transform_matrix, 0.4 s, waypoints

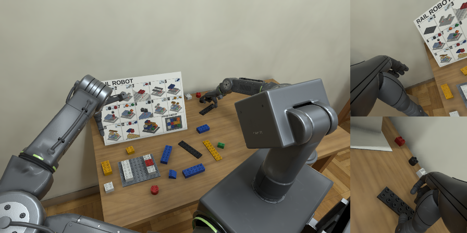R 609 -486 46, -1 2 -100, 99 15 -1, 27, tips 13 11 91, 13 66 92, 5 36 62, -9 34 55, -18 33 50. L 541 176 316, 0 0 -100, -100 0 0, 81, tips 13 10 103, 18 -89 104, 3 -90 105, -11 -90 102, -24 -88 86. Base. Camera 0 328 789, 56 -52 -64, -65 -76 4
right matrix: -0.146 0.989 -0.011 0.609 0.989 0.147 0.017 -0.486 0.019 -0.008 -1.000 0.046; gripper: 0.027; thumb: 0.013 0.011 0.091; index: 0.013 0.066 0.092; middle: 0.005 0.036 0.062; ring: -0.009 0.034 0.055; little: -0.018 0.033 0.050
left matrix: 0.001 -1.000 -0.002 0.541 -1.000 -0.001 0.002 0.176 -0.002 0.002 -1.000 0.316; gripper: 0.081; thumb: 0.013 0.010 0.103; index: 0.018 -0.089 0.104; middle: 0.003 -0.090 0.105; ring: -0.011 -0.090 0.102; little: -0.024 -0.088 0.086
base: 0.000 0.000 0.000

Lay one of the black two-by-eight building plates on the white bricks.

right matrix: -0.098 0.995 -0.002 0.622 0.995 0.098 0.002 -0.504 0.002 -0.002 -1.000 0.040; middle: 0.005 0.036 0.061
left matrix: 0.001 -1.000 -0.002 0.540 -1.000 -0.001 -0.001 0.176 0.001 0.002 -1.000 0.316
